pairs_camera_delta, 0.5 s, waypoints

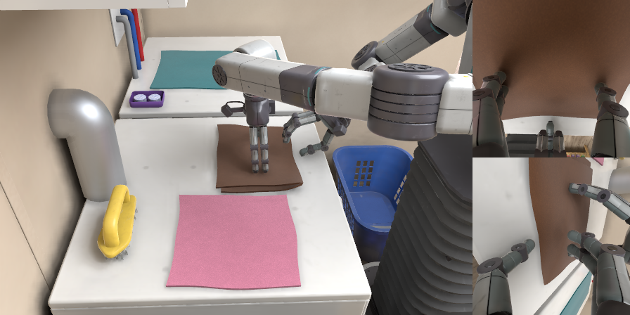R 150 -35 1018, -72 56 42, -70 -56 -44, 48, tips 0 -33 145, 12 32 147, -12 32 146. L 57 -23 1024, 7 80 60, 0 -60 80, 126, tips 0 75 146, 12 -74 146, -12 -74 147. Camera 631, 0 -79 -61

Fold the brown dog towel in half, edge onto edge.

R: grip=+1 thumb thumb_x=+0 thumb_y=+0 thumb_z=+0 index index_x=+0 index_y=+0 index_z=+0 middle middle_x=+0 middle_y=+0 middle_z=+0 | L: position x=+0 y=+5 z=+4 grip=-1 thumb thumb_x=+0 thumb_y=-1 thumb_z=+0 index index_x=+0 index_y=+0 index_z=+0 middle middle_x=+0 middle_y=+1 middle_z=+0
